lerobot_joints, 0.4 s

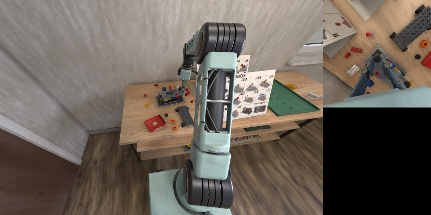R joints 13 38 2 79 -2 63 -76, 591 -116 100, -1 -1 -100, -91 42 0, 23. Torso joints 229. Base. Head -8 48. Camera -2 124 604, 66 -9 -74, -14 -99 0
{"j1.pos": 12.5, "j2.pos": 37.8, "j3.pos": 1.6, "j4.pos": 79.2, "j5.pos": -1.5, "j6.pos": 63.4, "j7.pos": -75.5, "grip.pos": 17, "t1.pos": 229.3, "forward.pos": 0.0, "left.pos": 0.0, "turn_left.pos": 0.0, "pan.pos": -7.9, "tilt.pos": 47.9}

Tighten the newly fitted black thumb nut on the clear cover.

{"j1.pos": 6.1, "j2.pos": 38.2, "j3.pos": -8.1, "j4.pos": 78.6, "j5.pos": 5.2, "j6.pos": 64.0, "j7.pos": -41.3, "grip.pos": 7, "t1.pos": 228.7, "forward.pos": 0.1, "left.pos": 0.0, "turn_left.pos": 0.0, "pan.pos": -7.8, "tilt.pos": 47.8}
